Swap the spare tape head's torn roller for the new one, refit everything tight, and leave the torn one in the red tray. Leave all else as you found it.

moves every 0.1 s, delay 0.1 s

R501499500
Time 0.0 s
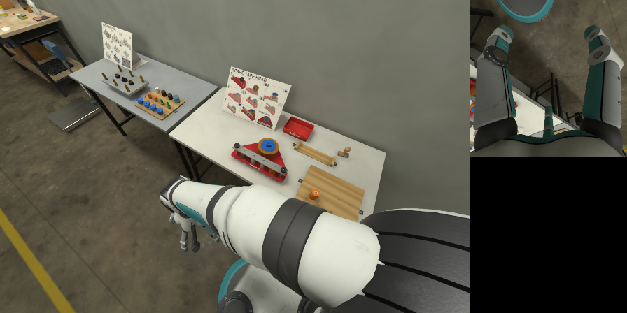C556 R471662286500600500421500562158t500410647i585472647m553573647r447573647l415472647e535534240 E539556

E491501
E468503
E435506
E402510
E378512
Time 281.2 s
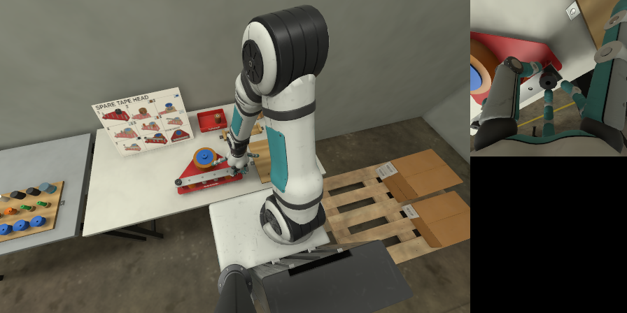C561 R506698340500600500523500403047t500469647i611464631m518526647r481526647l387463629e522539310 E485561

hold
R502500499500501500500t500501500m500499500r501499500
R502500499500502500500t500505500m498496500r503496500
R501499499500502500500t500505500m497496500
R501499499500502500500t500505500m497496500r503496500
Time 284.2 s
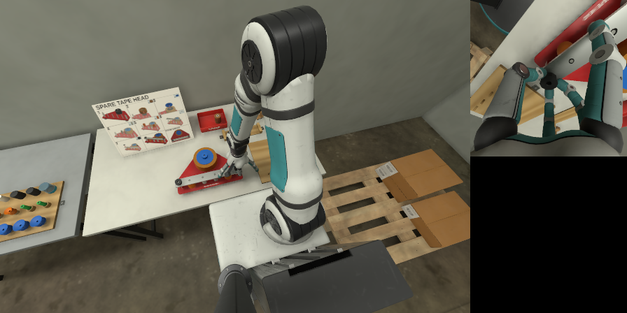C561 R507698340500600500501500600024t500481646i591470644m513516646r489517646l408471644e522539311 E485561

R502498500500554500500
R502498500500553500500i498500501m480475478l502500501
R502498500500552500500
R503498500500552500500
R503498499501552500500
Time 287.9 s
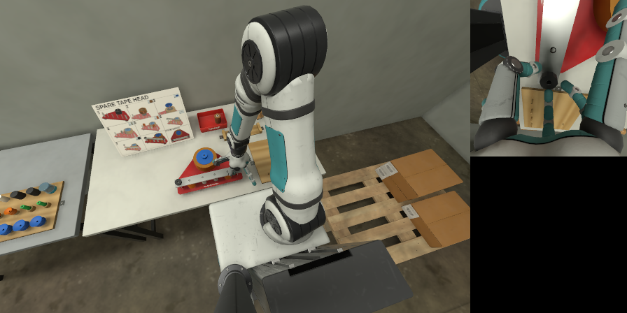C561 R506698340500600500542500591047t500468647i612463630m519526646r481525647l387464629e521539311 E485561

R501499500500449500500
R502499500500448500500
R502499500500446500500
R501499499500446500500
R501499499500447500500
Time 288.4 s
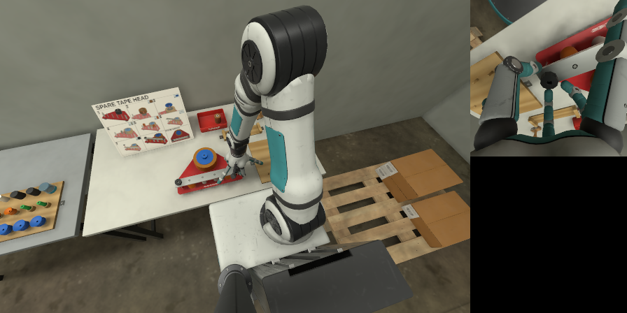C561 R506698340501600500438500579047t500468647i612463630m519526646r481525647l387464629e521539311 E485561

R501499499500448500500
R502500499499449500500
R502500499500448500500
R501499500500448500500
R501499500500448500500
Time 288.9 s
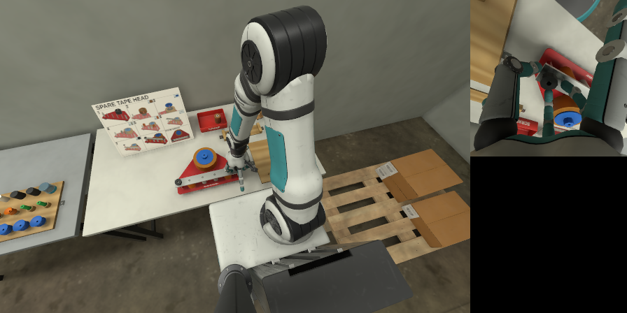C561 R507698340501600500400501502047t500468647i612463630m519526646r481525647l387464629e521539311 E485561

R501499499500448500500
R502499499500448500500
R501499499500448500500
R501499499500449500500
R501499499500449501500
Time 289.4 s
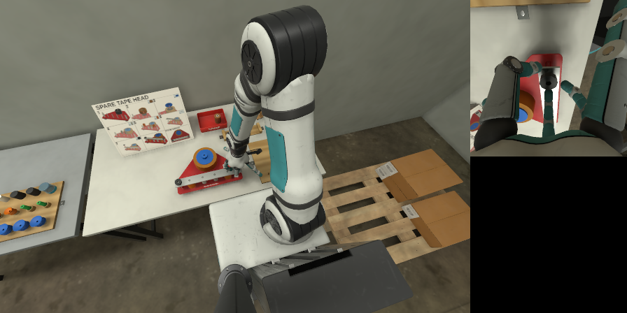C561 R506698340501600500451501413047t500468647i612463630m519526646r481525647l387464629e521539310 E485561

R502499500500449501500
R502500500500459500500
R501500499500472500500
R501499499500485500500
hold
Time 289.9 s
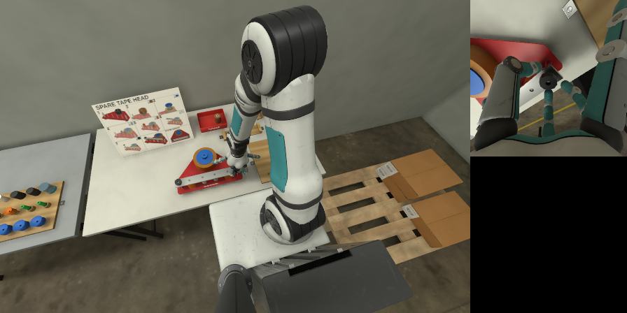C561 R506698340500600500522500403047t500468647i612463630m519526646r481525647l387464629e521539311 E485561

hold
Rt500501500m500499500r501499500
R502499499500501500500t500504500m498496500r503497500
R502499499500502500500t500505500r503496500
R501500499500502500500t500505500m497496500r503496500
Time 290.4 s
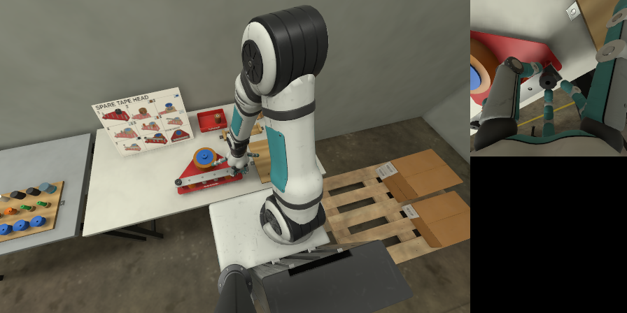C561 R507698340500600500523500403043t500471647i612463630m518524647r483524647l387464629e521539311 E485561

R501500499500502500500t500505500m497496500r503496500
R501499500500502500500t500505500m497496500r503496500
R501499500500503500500t500505500m497496500r503496500
R501499499500504501500t500505500m497496500r503496500
R502499499500506501500t500503500m497496500r500499500
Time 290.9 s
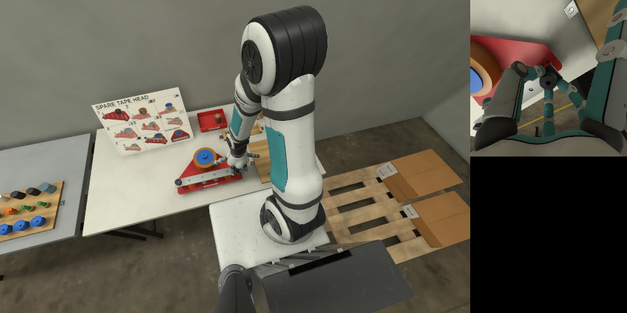C561 R506698340500600500518500402029t500478647i612463630m514519647r487519647l387464629e521539311 E485561

R502499499500510500500t500500499m498498500
R501500499500520500500t500515492i499501501m492490494r508488493l502500501
R501500499500530500500t500528481i496501503m485481485r516477484l504501504
R501499500500540500500t500537471i494502506m480474476r520471475l506502505
R501499499500547500500t500535472i494502505r519472476l506502505
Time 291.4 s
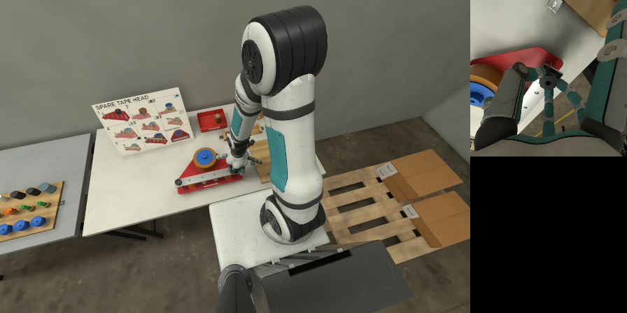C561 R506698340500600500481500402025t500480646i610464632m512516646r488518646l390464631e521539311 E485561

R501499499501551500500t500535473i494502505l506502505
R502498499500551500500i494502505l506502505
R502498500500551500500i494502504l506502504
R501498500500552500500i494502504r518471477l506502504
R501498500500552500500t500534474i495502503l506502504
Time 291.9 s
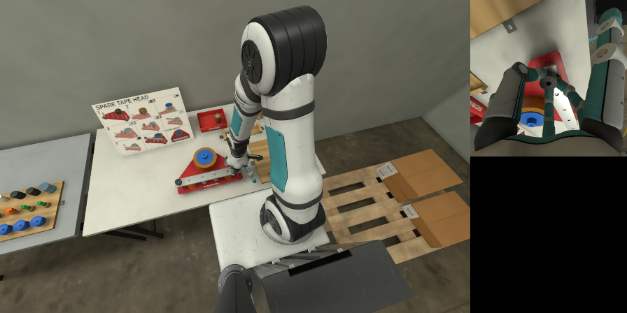C561 R507698340500600500409500459024t500481645i601467639m512516646r489518646l399467639e521539311 E485561

R502498500500551500500i494502504l507502504
R502498500500552500500
R502498500500553500500
R502498500500554500500m481474477l504501502
R502498500500554500500
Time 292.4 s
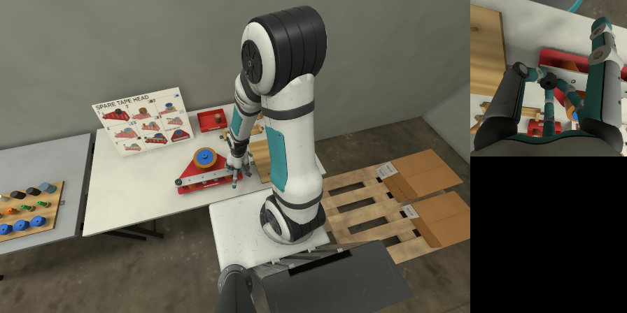C561 R507698340500600500415500553024t500481645i594469643m512516646r489518646l406470643e522539311 E485561

R502498500500554500500r517471477l504501502
R502498500500554500500
R502498499500554500500
R502498499500554500500
R502498499500553500500
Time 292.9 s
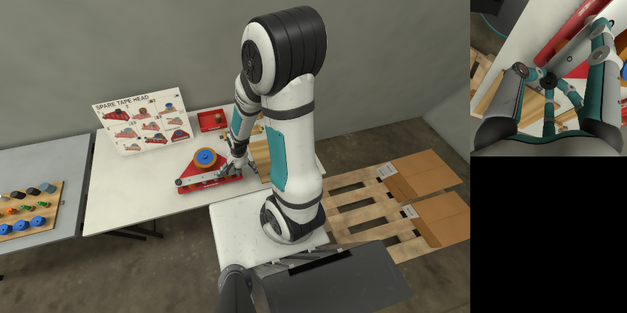C561 R506698340500600500501500600024t500480645i594469644m513516646r489518646l410471645e522539311 E485561

R502498499500553500500
R502498499500553500500
R502498499500553500500
R502498499500552500500r516470477
R502498499500551500500
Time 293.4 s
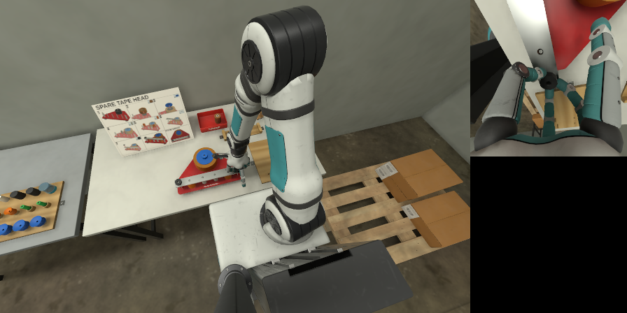C561 R506698340500600500585500553024t500480646i594469644m512516646r489517646l410471645e521539311 E485561

R502498499500551500500
R502498499500551500500
R502497499500551500500
R502497499500551500500
R502498498500548500500
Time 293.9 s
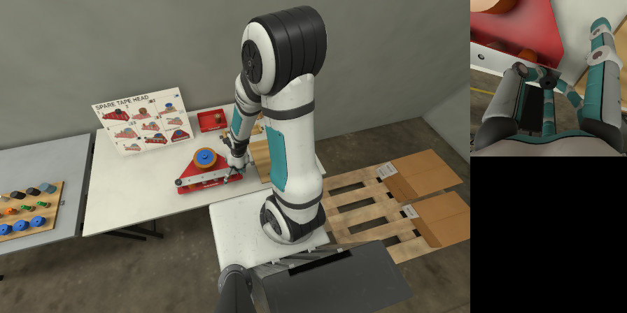C561 R506698340500600500592500460024t500480646i594469644m511516646r488517646l410471645e522539311 E485561

R502498498501536500500
R502497499501522500500
R501497499500510500500
hold
hold
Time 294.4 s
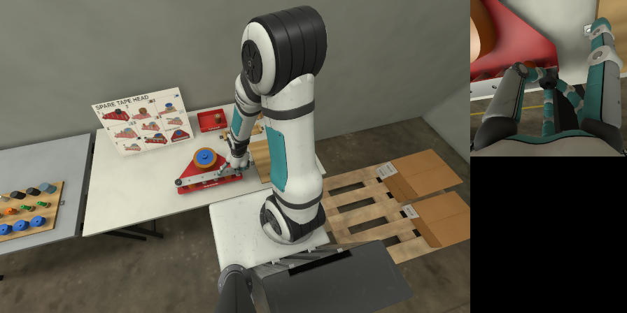C561 R506698340500600500563500423024t500480646i594469644m511516646r488517646l410471645e521539311 E485561

Rt500524485m488482487r512480486
R501498499500499500500t500506497m497495497r503495497
R501498499500498500500t500499500m500501500r500501500
R501498499500497500500
R501498499500496500500m500500499r500500499
R501499499500493500500t500500499m500500499r500500499
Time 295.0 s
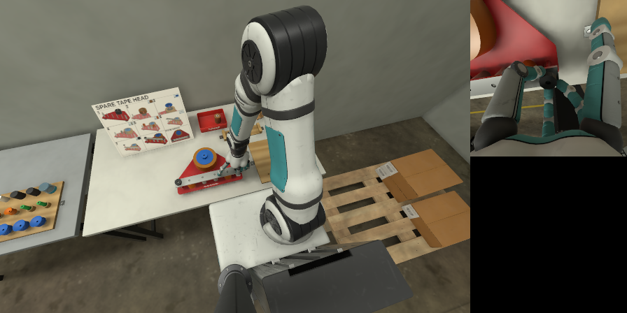C561 R506698340500600500567500425029t500478646i594469644m512518646r487518647l410471645e521539311 E485561

R502499499500482500500t500497499m502502499r498502499
R502499499500471501500t500492500i508497495m506506500r495507500l490497495
R501499499500461501500t500490500i513496491m507508500l487496492
R501499499500454500500t500493501i513496491m505506501l487496492
R501499500500450500500t500498501m502503501l489497492
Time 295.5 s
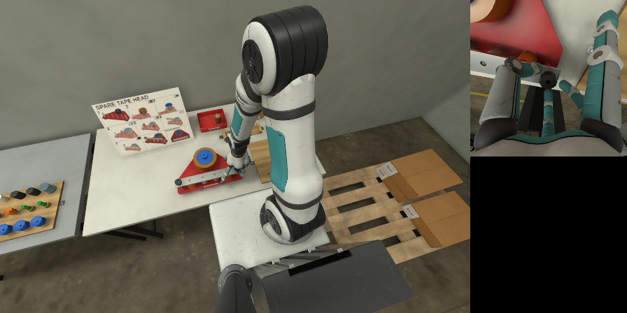C561 R506698340500600500594500466044t500469646i603467638m517524646r482524646l401468640e522539311 E485561

R502500500500448500500l489496491
R502500499500448500500t500501500i505498496l491497493
R501499499500448501500i505498495
R501499500500448501500l497499497
R502499500500447500500i504499496
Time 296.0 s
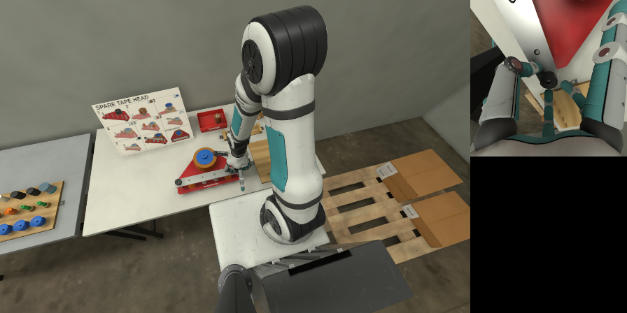C561 R506698340500600500575501567047t500469647i609464632m518526647r481525646l388463630e522539311 E485561

R501499499500447500500
R501499499500448500500i504499496
R501499499500448500500
R501499500500448500500
R501499500500448500500
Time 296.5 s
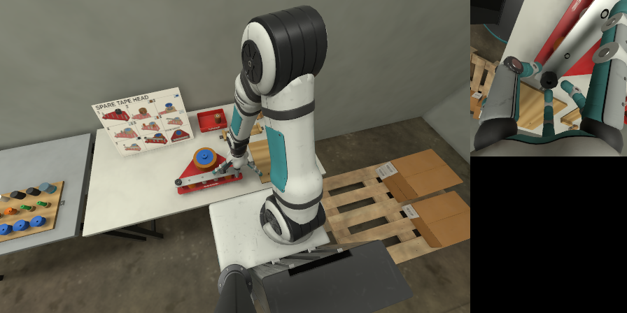C561 R506698340500600500495501600047t500469647i610464632m518526647r481525646l388463629e521539311 E485561

R502500499500448500500
R502500499500448500500
R501499499500448500500
R501499499500451500500
R501499499500462500500
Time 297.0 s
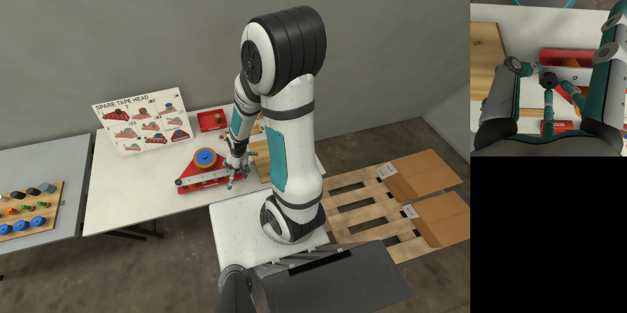C561 R506698340501600500414501551047t500469647i610464632m518526647r481525646l388463629e521539311 E485561

R502499500500476500500
R502499500500489500500
hold
hold
R501499499t500502500i503499497m499498500r501499500
R500499499500501500500t500505500m497496500r503497500
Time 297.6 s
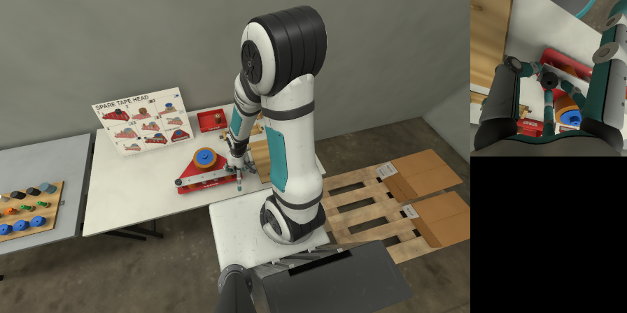C561 R507698340501600500403501522047t500469647i610464632m518526647r481525646l388463629e521539311 E485561

R501499499500502500500m497496500
R501500499500502501500t500505500m497496500r503496500
R501500499500502501500t500505500m497496500r502496500
R502499500500502500500t500505500m497496500r502496500
R502499500500503500500t500505500m497496500r503496500
